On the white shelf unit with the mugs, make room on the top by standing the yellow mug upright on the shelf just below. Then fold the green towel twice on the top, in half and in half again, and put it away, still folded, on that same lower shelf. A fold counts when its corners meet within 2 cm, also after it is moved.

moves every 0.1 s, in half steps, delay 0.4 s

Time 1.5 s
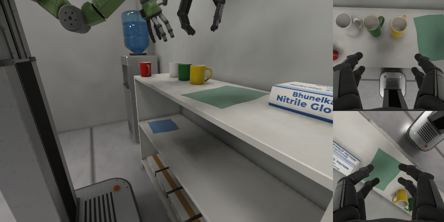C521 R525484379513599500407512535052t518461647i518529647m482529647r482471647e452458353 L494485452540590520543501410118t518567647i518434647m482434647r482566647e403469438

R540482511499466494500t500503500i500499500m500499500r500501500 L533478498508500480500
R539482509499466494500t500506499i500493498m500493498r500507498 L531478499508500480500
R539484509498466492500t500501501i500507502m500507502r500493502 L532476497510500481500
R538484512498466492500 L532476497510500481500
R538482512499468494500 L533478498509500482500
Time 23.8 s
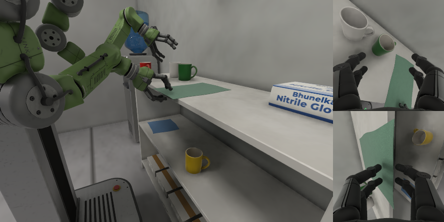C521 R497541414574557535449582475030t518477646i518523646m482523647r482477647e434520318 L500502480575564514558446439104t518560647i518441647m482440647r482560647e407517443

R495492498
R495490498t500504500m500495500r500505500
R496492497t500504500i500495500m500495500r500505500
R496494497t500504500i500495500m500495500r500505500
R496496497t500504500m500495500r500505500
Rt500504500i500495500m500495500r500505500
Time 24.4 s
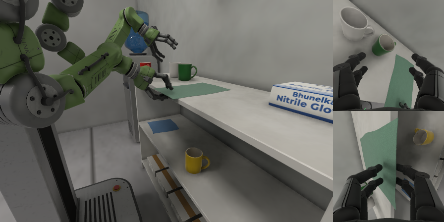C521 R497540414574557535448582475024t518480646i518520646m482520647r482480647e434520319 L500502480575564514558446439104t518560647i518441647m482440647r482560647e407517443

R497498499t500504500i500495500m500495500r500505500
Rt500504500i500495500m500495500r500505500
R497498499t500504500i500495500m500495500r500505500
R498496501t500504500i500495500m500495500r500505500
R501492502t500504500i500495500m500495500r500505500
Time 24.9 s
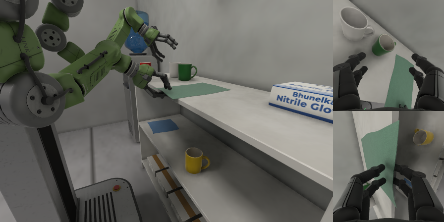C521 R496539414574557535448582475012t518486646i518514646m482513647r482487647e434520318 L500502480575564514558446439104t518560647i518441647m482440647r482560647e407517443

R506478503499500503500t500504500i500495500m500494499r500506499
R513462507497500506500t500505500i500494500m500493499r500507499
R522442511493500513500t500506499i500493499m500492498r500508498
R531430515491502518500t500504499i500495498m500494498r500505498
R540428520489502522500t500509496i500487494m500487494r500513494
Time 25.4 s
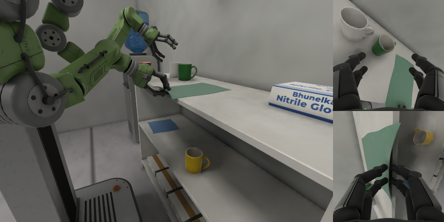C521 R496538414574558535448582475001t518491647i518508647m482508648r482492648e434520319 L500502480575564514558446439104t518560647i518441647m482440647r482560647e407517443

R549432524486500525500t500514494i500481491m500480491r500519491
R555438527485498528500t500516493i500477489m500478489r500523489
R562446531486500530500m500478489r500522489
R567454532486500530500
R570464533485500528500
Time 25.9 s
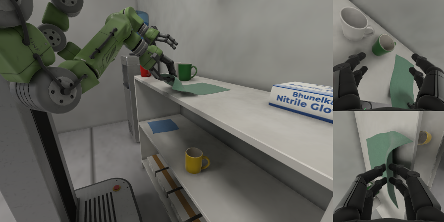C521 R503523417566569531438572470001t518491648i518508649m482508649r482492648e436518337 L500502480575564514558446439104t518560647i518441647m482440647r482560647e407517443

R572482534486500525500t500515492
R573498536489500522500
R572516534491500518500
R570530533492500515500
R562544531496500509500i500478489
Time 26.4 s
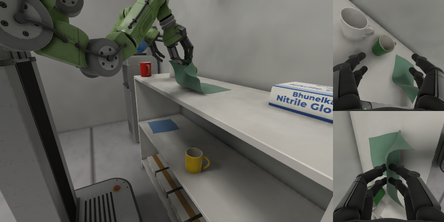C521 R520510426543588520421548462000t518492648i518508649m482506648r482493648e455502365 L500502481575564514558446439104t518560647i518441647m482440647r482560647e407517443

R555556527
R543568522503500494500
R532574517506500490500
R519568510506500490500
R510552506504500491500
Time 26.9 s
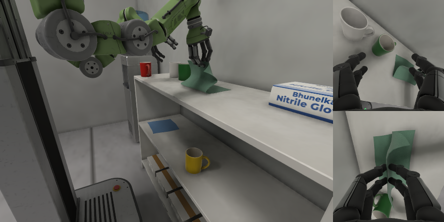C521 R540515435527595512414530459000t518492648i518508648m482506648r482493648e473492380 L500502481575564514558446439104t518560647i518441647m482440647r482560647e407517443

R503530501503498494500
hold
R497502499
hold
hold
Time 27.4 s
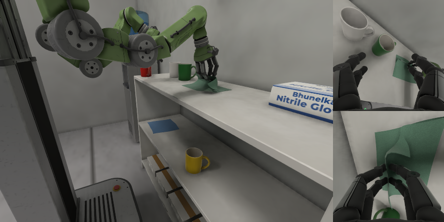C521 R549531439533593515416536460000t518492648i518508648m482506648r482493648e475501381 L500502480575564514558446439104t518560647i518441647m482440647r482560647e407517443

hold
hold
hold
hold
hold
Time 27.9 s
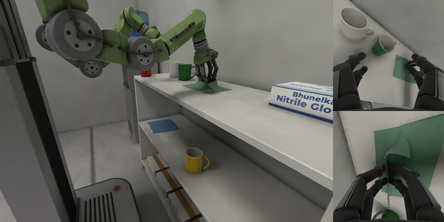C521 R549533439534593516417537459000t518492648i518508648m482506648r482493648e475502380 L500502481575564514558446439104t518560647i518441647m482440647r482560647e407517443

hold
hold
hold
hold
hold
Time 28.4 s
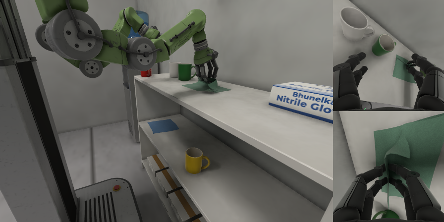C521 R549533439534593516417537459000t518492648i518508648m482506648r482493648e475502380 L500502481575564514558446439104t518560647i518441647m482440647r482560647e407517443

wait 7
Rt500515493i500479489m500481490r500521489
R502498499t500506496i500490494m500491494r500510494
R504498500t500493498i500506497m500507498r500494497
R508500502t500486499i500514498m500516499r500485498
R518500509501502497500t500485500i500517500m500517500r500484499
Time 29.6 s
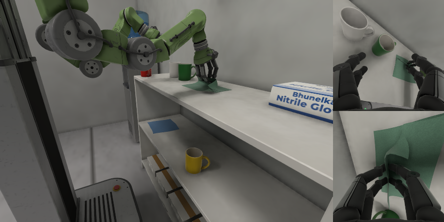C521 R549533439534593516417537459000t518492648i518508648m482506648r482493648e475502380 L500502481575564514558446439104t518560647i518441647m482440647r482560647e407517443

R528500515502506495500i500512501m500513501
R537498519504506491500t500497500m500505500r500495500
R543500520504506491500r500499500
R544496520504506491500
R542490519504508491500
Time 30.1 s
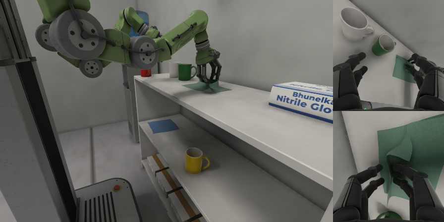C521 R552533441535592516417539461026t518478647i518520646m482521647r482480646e476502381 L500502480575564514558446439104t518560647i518441647m482440647r482560647e407517443

R523476510502516499500
R503460501498524510500
R486458494497528515500
R474466489498528517500
R467482486498528517500
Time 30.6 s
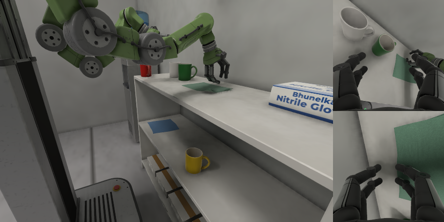C521 R564531446542590515416544470030t518477647i518523647m482523647r482477646e483497387 L500502481575564514558446439104t518560647i518441647m482440647r482560647e407517443

R466494482499528519500
R463502481501526520500
R462504479502526521500 L499498498
R461508478501528522500
R461506478500528521500
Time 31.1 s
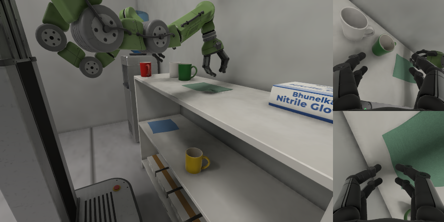C521 R558525444531595504406531491030t518477647i518523647m482523647r482477646e485490391 L500502481575564514558446439104t518560647i518441647m482440647r482560647e407517443

R462506479501526520500
R462506479501526520500
R466506479500524518500
R471504484499520516500
R482502491500512509500
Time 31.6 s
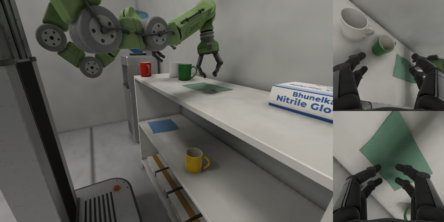C521 R547526439513599500402513516030t518477647i518523647m482523647r482477646e485488389 L500502481575564514558446439104t518560647i518441647m482440647r482560647e407517443

R494500497500504504500
hold
R499498498500500500500
hold
R499502498
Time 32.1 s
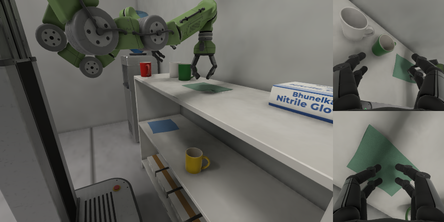C521 R540528435501600500406501533030t518477647i518523647m482523647r482477646e484488387 L500502480575564514558446439104t518560647i518441647m482440647r482560647e407517443

R501520497
R502538499
R502538499
R501530497
R498524496
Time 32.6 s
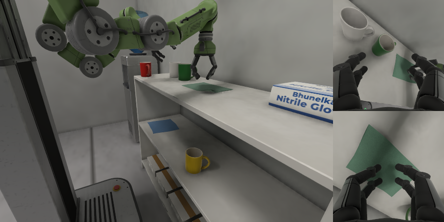C521 R540529435500600500406500533030t518477647i518523647m482523647r482477646e484488387 L500502481575564514558446439104t518560647i518441647m482440647r482560647e407517443

R498520496
R495510496500494500500
R492504493500486500500
R486504491500478500500
R482504487500470500500
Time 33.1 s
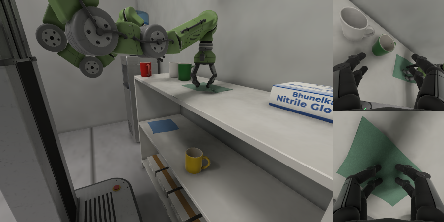C521 R541538435500600500406500533030t518477647i518523647m482523646r482477646e484494386 L500502481575564514558446439104t518560647i518441647m482440647r482560647e407517443

R478504484500466500500m500501501
R476504485498466501500r500500501
R476504485498466501500m500502501
R478504484498464501500
R478504484498464501500r500501500
